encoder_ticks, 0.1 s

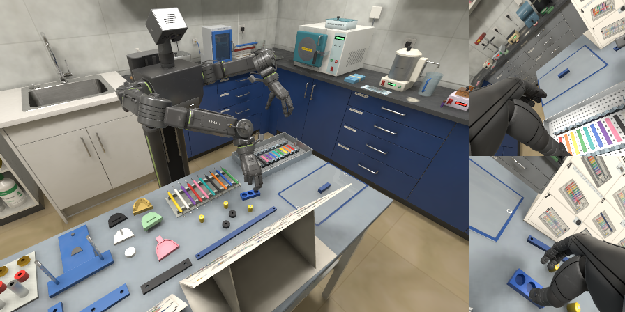R joints 103 16 -117 79 68 -70 97, 639 -84 65, 0 0 -100, 90 -44 0, 38, tips 13 14 104, 20 64 106, 5 65 105, -8 34 56, -18 33 50. L joints 109 51 -90 110 74 -81 61, 539 181 228, 0 0 -100, -100 0 0, 81, tips 13 10 103, 18 -89 104, 3 -90 105, -11 -90 102, -24 -88 86. Torso joints 680. Base. Camera 1005 -582 647, -55 59 -60, 73 68 0
3216,2230,719,2941,2823,1251,3149,38,13,14,104,20,64,106,5,65,105,-8,34,56,-18,33,50,3287,2625,1025,3303,2892,1127,2740,81,13,10,103,18,-89,104,3,-90,105,-11,-90,102,-24,-88,86,680,0,0,2048

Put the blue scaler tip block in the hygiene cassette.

3185,2223,706,2934,2793,1269,3166,42,13,12,104,20,67,106,5,66,105,-8,34,56,-18,33,50,3287,2625,1025,3302,2892,1127,2739,81,13,10,103,18,-89,104,3,-90,105,-11,-90,102,-24,-88,86,680,0,0,2048
